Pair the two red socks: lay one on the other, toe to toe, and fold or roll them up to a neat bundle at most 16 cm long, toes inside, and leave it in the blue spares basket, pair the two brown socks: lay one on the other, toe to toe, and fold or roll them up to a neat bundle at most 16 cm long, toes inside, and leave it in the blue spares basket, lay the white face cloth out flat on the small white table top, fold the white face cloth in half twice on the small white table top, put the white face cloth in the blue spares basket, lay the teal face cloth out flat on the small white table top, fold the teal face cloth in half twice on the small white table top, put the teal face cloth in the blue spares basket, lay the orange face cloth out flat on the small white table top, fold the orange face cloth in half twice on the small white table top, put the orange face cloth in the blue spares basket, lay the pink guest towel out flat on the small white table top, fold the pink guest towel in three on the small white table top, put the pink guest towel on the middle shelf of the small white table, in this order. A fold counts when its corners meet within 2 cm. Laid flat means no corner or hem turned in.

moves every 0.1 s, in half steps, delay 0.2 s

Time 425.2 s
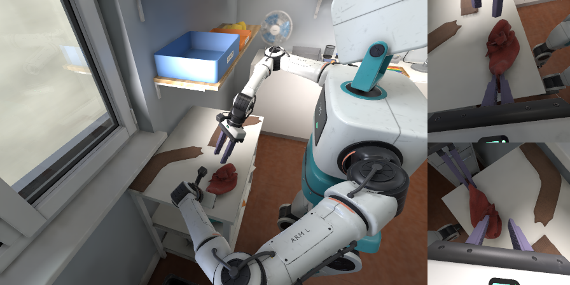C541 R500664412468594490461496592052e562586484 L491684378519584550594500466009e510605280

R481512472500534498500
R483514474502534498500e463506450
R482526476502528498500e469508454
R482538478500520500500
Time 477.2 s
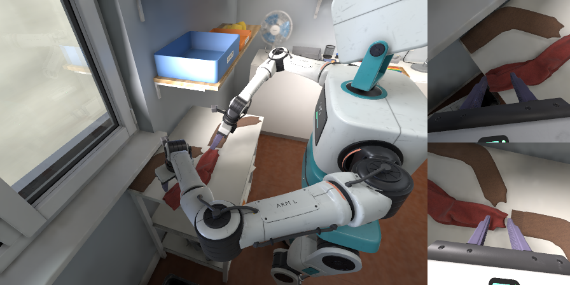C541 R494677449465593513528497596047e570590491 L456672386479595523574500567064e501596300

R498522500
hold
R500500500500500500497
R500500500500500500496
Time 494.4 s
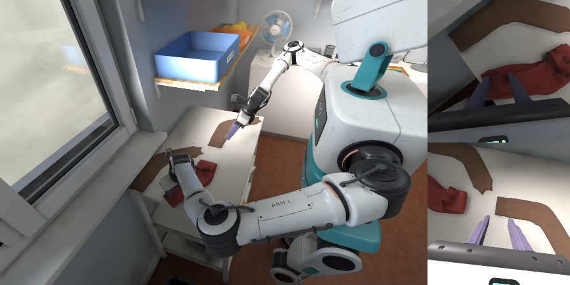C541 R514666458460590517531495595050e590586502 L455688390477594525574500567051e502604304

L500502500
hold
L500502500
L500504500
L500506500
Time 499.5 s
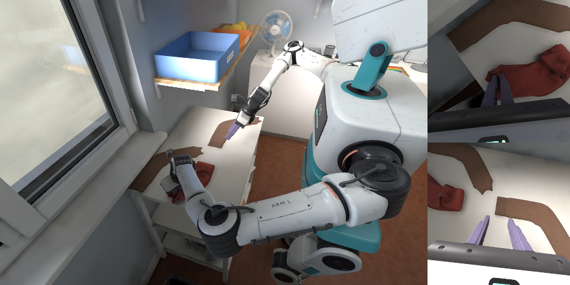C541 R514666458460590517531495595050e590586502 L455689390476594525574501567009e502604305

R515502512 L518440518496492504500
R514500516 L522438522498490504500
R516500520500500500504 L525444529496488504500
R520498522 L528454535494484503500
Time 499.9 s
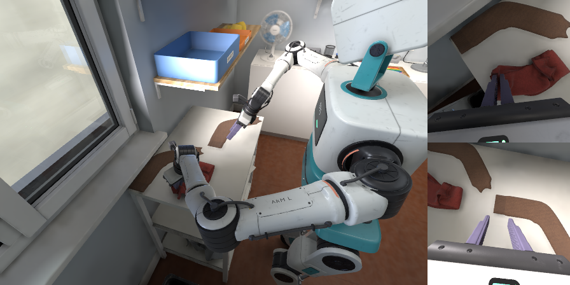C541 R517667460460590517531495595050e594586503 L459679393474594521570504571008e501599307

R521496526500500500506 L534462542493482505500
R521498528500498500500 L536470544491480507500
R523500531500496500508 L533478546491478507500
R523500533500494500500 L533486550491476507500
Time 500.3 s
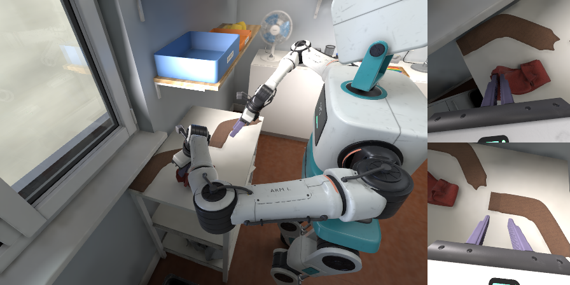C541 R521666464460590517531495595053e600586505 L465670400469594515562508578008e500595314

R523498531500494500505 L535496552489476507500
R523496529 L535506550487478507500
R521498526500496500505 L533516548487480507500
R520498524 L529526545489482505500
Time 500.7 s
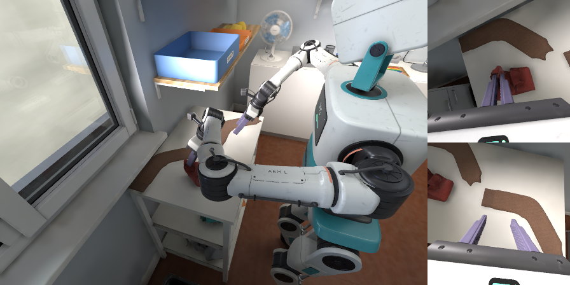C541 R526666471459590516527496596066e612587507 L472667411463593502547517587008e501594332

R520498524500496498506 L526534543490486503500
R518498524500494500500 L520542540492490503500
R516500524500496500500 L514548536496492504500
R512500515500496500500 L509540527498494502500
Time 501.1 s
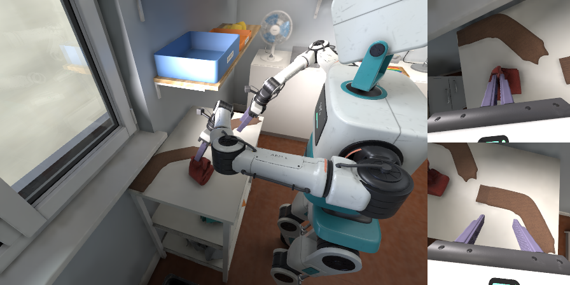C541 R531666477459590514524495597077e624587507 L479674422460591487533528590008e512599356

R505500511 L504530519
R501500506 L501516510
R502500502500500500506
L500500500
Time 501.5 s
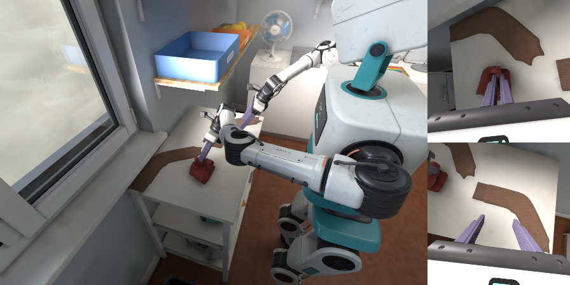C541 R533665480458590513521496598077e628588506 L481681427460590483529530591008e517603362

hold
R500500500500500498496
hold
R498500500500500500500
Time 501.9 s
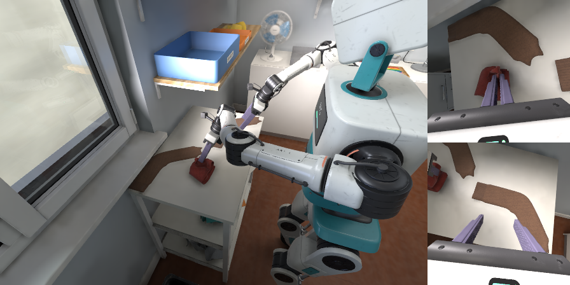C541 R533665480458590513521496598083e629588506 L481682427460590484529530591008e517603363

R500500500500500500507
hold
hold
L502502504504498500500
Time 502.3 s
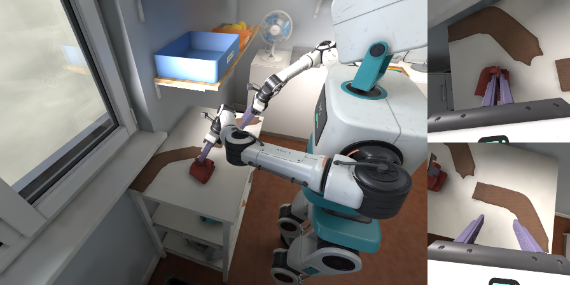C541 R533665480459590513521495598080e628588506 L481682427460590484529530591008e517603363

L505504511508498499500
L507506513508500497500
L505504513508500497500
L503502508
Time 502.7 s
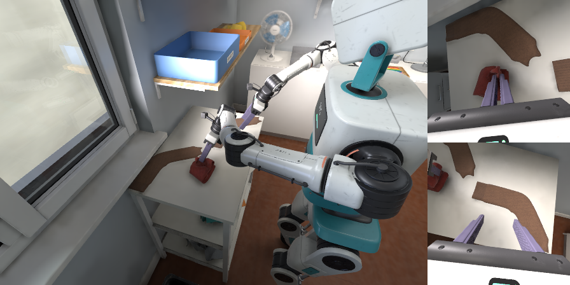C541 R533665480459590513521495598080e628588506 L481682429460591487529526592008e517603362

hold
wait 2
L502500502500500500504
L502498504500500500516
L504496504
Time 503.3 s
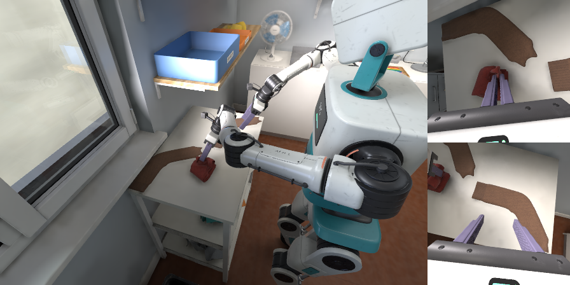C541 R533665480459590513521495598080e628588506 L482682430461592489529523593008e516604361

L502494502
L502496502
hold
hold
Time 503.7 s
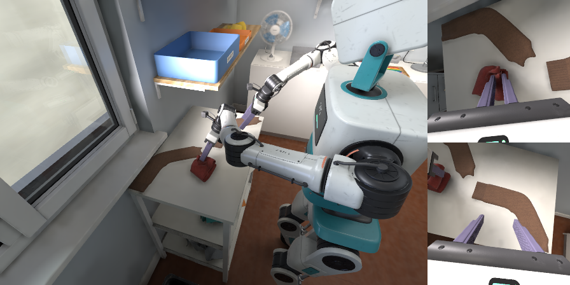C541 R533665480459590513521495598080e628588506 L483682431461592489529523593024e517603362

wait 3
L504480498504500498505
L509458495510500499507
L510446485518500498500
L511446473523504496505
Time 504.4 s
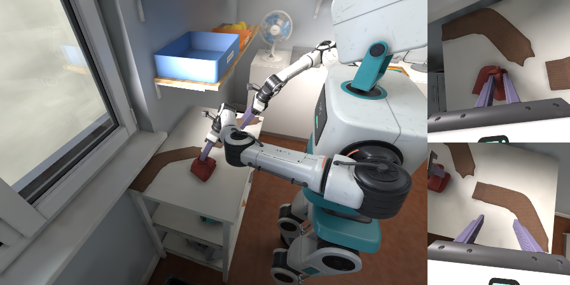C541 R533666480459590513521495598080e628588506 L483680431462592491529522593024e516602361

L505456454523506496500
L499470436518510498504e458482389
L495484433512516497500e469486394
L494494439506524497504
